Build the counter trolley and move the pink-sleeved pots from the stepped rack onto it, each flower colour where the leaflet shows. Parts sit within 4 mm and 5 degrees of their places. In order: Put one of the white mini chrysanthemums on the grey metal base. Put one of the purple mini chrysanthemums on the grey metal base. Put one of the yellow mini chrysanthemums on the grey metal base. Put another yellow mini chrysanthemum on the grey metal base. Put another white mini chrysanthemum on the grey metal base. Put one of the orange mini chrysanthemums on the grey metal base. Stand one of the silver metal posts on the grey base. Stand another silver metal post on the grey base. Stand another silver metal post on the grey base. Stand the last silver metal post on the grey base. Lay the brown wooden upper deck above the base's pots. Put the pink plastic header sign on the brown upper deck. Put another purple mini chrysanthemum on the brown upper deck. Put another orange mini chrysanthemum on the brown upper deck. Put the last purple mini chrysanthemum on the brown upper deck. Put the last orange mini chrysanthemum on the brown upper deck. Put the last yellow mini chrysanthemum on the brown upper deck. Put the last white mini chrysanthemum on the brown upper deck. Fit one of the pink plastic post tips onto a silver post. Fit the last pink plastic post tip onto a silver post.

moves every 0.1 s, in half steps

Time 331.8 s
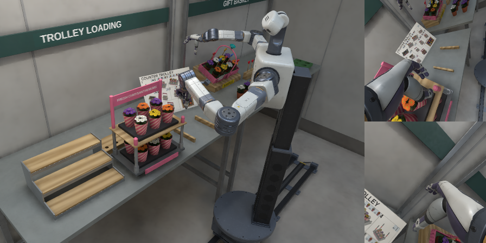C531 R525675781469591529434458562096t515488623i521606624m504606625r487607622l472604602e637649775 L517693609500600499507499400036t515479624i524428625m506427625r490460566l478461559e555662516

L540416508
L543430511
L538452508
L526472506
L512486503
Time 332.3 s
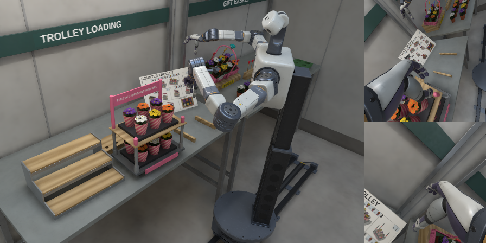C531 R526675781469591529434458562096t515488623i521606624m504606625r487607622l472604602e637649775 L526679611500600499507499400036t515479624i524428625m506427625r490460566l478461559e554657516

hold
hold
hold
hold
hold
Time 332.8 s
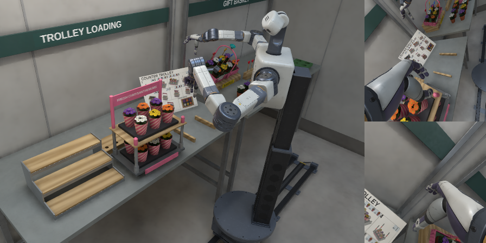C531 R525675781469591529434458562096t515488623i521606624m504606625r487607622l472604602e637649775 L526679611500600499507499400036t515479624i524428625m506427625r490460566l478461559e554657516

hold
hold
hold
hold
hold
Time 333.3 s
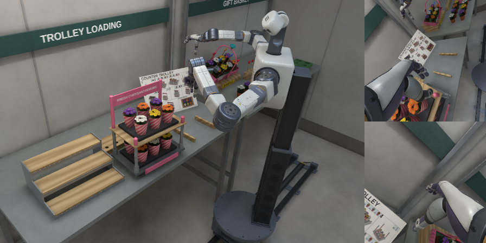C531 R525675781469591529434458562096t515488623i521606624m504606625r487607622l472604602e637649775 L526679611500600499507499400036t515479624i524428625m506427625r490460566l478461559e554657516

done
